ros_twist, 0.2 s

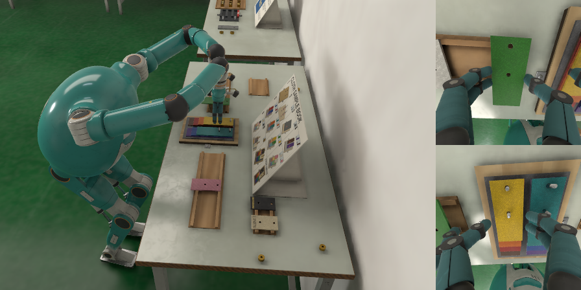R 499 117 912, -1 0 -100, 12 -99 0, 59, tips 0 -38 145, 12 37 146, -12 37 146. L 462 255 901, 0 0 -100, 13 -99 0, 51, tips 0 34 145, 12 -34 147, -12 -34 147. Base. Camera 733 -1143 1813, -14 76 -64, 98 19 1

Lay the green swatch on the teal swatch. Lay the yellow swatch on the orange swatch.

right_twist: {linear: {x: 0.005, y: -0.052, z: 0.061}, angular: {x: 0.00, y: 0.00, z: 0.00}}
right_gripper: {position: 0.062}
right_thumb: {thumb_x: 0.000, thumb_y: -0.008, thumb_z: 0.000}
right_index: {index_x: 0.000, index_y: 0.008, index_z: 0.000}
right_middle: {middle_x: 0.000, middle_y: 0.006, middle_z: 0.000}
left_twist: {linear: {x: 0.000, y: 0.000, z: 0.000}, angular: {x: 0.00, y: 0.00, z: 0.00}}
left_gripper: {position: 0.036}
left_thumb: {thumb_x: 0.000, thumb_y: 0.000, thumb_z: 0.000}
left_index: {index_x: 0.000, index_y: 0.000, index_z: 0.000}
left_middle: {middle_x: 0.000, middle_y: 0.000, middle_z: 0.000}
cmd_vel: {linear: {x: 0.000, y: 0.000}, angular: {z: 0.00}}
